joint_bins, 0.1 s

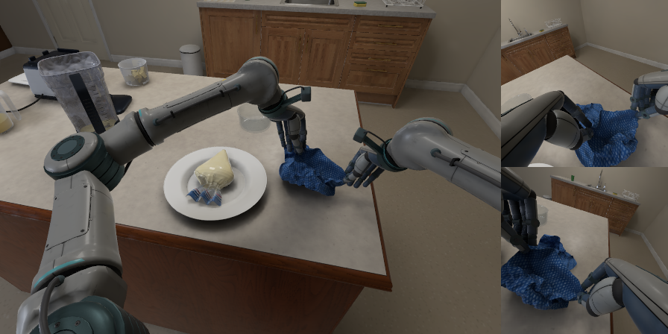R joints 111 9 65 69 -54 -53 63, 620 123 967, -23 30 -93, 95 26 -15, 0, tips 17 49 120, 21 62 123, 4 45 122, -12 49 120, -28 52 107. L joints 95 66 98 95 -67 -82 73, 601 251 1016, -9 -40 -91, -97 -17 17, 0, tips 16 -43 123, 21 -55 121, 4 -49 124, -13 -48 119, -28 -50 106. Torso joints 757. Camera 117 49 1419, 59 44 -68, 59 -81 0

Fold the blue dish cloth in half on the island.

124 124 128 121 128 129 125 0 128 128 128 128 128 128 128 128 128 128 128 128 128 128 128 126 126 127 123 126 131 124 0 128 128 128 128 128 128 128 128 128 128 128 128 128 128 128 128
